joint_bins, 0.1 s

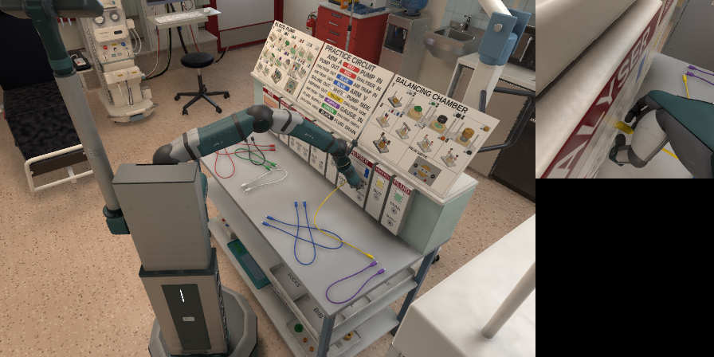R joints 77 63 62 31 84, 256 -705 985, 64 -11 -76, -71 -48 -52, 15, tips 17 26 107, 17 68 108, 6 43 75. Torso joints 771. Base. Camera -916 -303 1978, 77 -3 -64, -4 -100 0

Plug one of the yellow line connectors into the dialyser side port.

130 119 143 123 128 42 128 128 128 128 128 128 128 128 128 128 128 128 128
